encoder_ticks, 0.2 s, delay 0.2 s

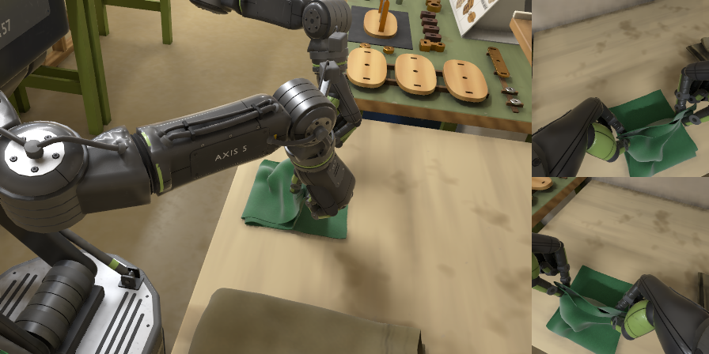R joints 71 26 -70 69 77 -72 51, 580 -77 866, -40 41 -82, 90 1 -44, 0, tips 14 29 124, 18 44 123, 6 44 67, -10 42 59, -21 41 54. L joints 68 20 -63 66 70 -76 52, 585 48 865, -40 -40 -82, -90 0 44, 0, tips 15 -31 124, 18 -45 124, 6 -44 67, -10 -42 59, -21 -41 54. Torso joints 384. Base. Camera 590 -699 1383, -10 78 -62, 98 17 6
2857,2344,1252,2834,2923,1230,2627,0,14,29,124,18,44,123,6,44,67,-10,42,59,-21,41,54,2823,2275,1330,2798,2842,1187,2635,0,15,-31,124,18,-45,124,6,-44,67,-10,-42,59,-21,-41,54,384,0,0,2048

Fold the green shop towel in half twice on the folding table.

2852,2303,1253,2740,2938,1229,2574,0,15,34,123,18,42,123,6,44,67,-10,42,59,-21,40,53,2826,2232,1330,2693,2853,1194,2584,0,15,-37,123,18,-41,122,6,-44,66,-10,-42,59,-21,-41,54,384,0,0,2048
